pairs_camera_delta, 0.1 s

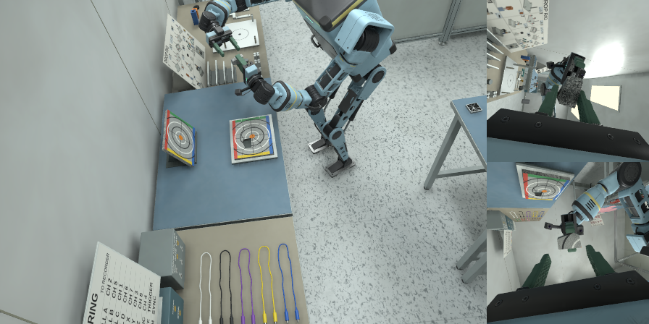R -60 -491 1647, 51 76 -39, 86 -43 30, 68. L -20 -443 1634, -51 -76 40, -6 -44 -90, 36. Base. Camera 2158, -15 -57 -80

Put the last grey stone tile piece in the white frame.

R: position x=+10 y=+11 z=-3 rotation rx=-0.5 ry=+0.2 rz=+0.0 | L: position x=+0 y=+0 z=+0 grip=-9 | base forward=+0 left=+0 turn_left=+0.0
